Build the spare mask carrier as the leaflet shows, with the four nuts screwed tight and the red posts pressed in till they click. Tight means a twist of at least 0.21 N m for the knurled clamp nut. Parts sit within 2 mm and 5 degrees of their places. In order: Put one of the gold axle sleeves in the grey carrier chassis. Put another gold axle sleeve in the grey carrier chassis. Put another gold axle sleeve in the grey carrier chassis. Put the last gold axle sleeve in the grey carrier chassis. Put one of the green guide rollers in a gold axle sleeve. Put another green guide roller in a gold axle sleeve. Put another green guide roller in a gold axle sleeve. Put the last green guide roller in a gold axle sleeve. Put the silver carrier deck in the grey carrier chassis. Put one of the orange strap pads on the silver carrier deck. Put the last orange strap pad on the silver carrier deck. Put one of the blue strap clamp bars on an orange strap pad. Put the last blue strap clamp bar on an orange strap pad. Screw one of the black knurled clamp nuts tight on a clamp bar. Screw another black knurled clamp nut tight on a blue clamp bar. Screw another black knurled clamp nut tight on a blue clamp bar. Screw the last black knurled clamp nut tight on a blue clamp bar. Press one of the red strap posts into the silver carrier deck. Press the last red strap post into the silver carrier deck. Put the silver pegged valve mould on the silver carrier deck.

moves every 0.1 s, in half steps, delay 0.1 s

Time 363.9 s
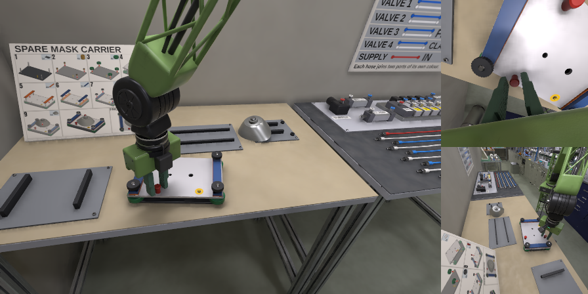C535 R468606347497600499568503574026e536453317

R522446525499492497500
R537448541498482495500
R552464561497474492500
R567482574497468492521
R572496582498466490500
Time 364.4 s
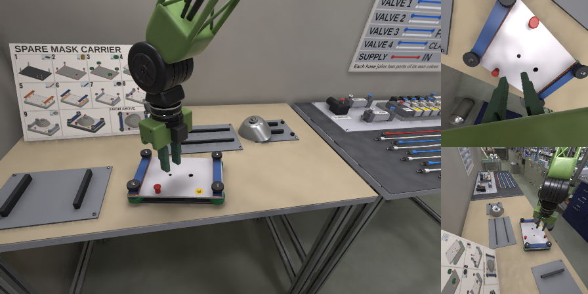C535 R477594357501600497556502583026e545446320

R572496582498466490500
R570496581498466488500
R572496582500468489500
R572498582500468489500
R574498583502466490500
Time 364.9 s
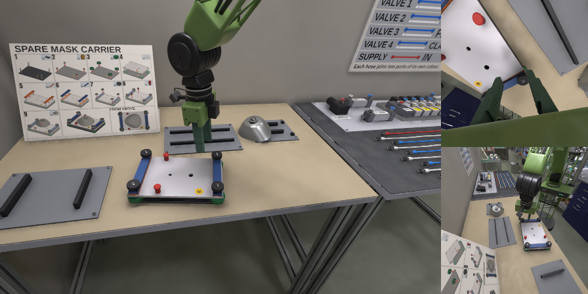C535 R497593380511599498527499596047e553446334

R571498584502466490500
R571494584503466488500
R570496586505466489500
R571496584504466491500
R571496584504468491500
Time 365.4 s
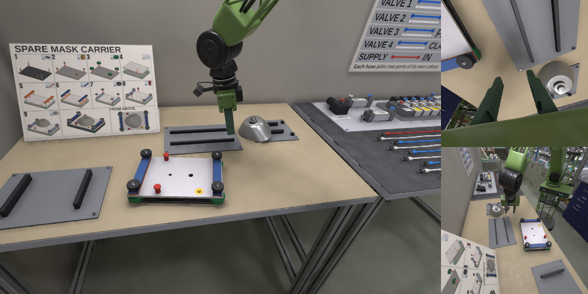C535 R516592403520598504494497600047e562447345

R568496585506468492500
R564496581506470492500
R557496571506472492500
R541498552505478493500
R527498533503486497500
